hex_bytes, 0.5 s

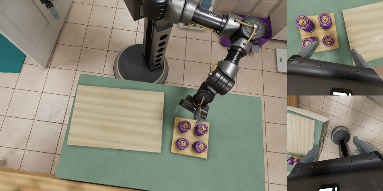R -364 674 591, 0 100 0, -41 0 91, 110. L 243 939 167, -20 92 -34, -86 0 52, 108. Camera 1101, 3 96 28, 100 -3 0

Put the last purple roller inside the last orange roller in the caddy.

8008008008008008000007768E974280080080000A
